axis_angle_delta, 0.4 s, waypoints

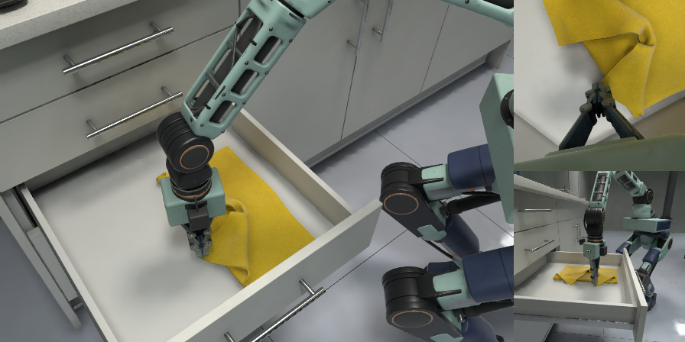R 584 162 508, 0 0 -100, -92 -40 0, 0. Camera 417 641 1302, 9 -65 -76, -99 -13 0

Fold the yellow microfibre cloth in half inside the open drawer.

position: 0.0 0.0 -0.9
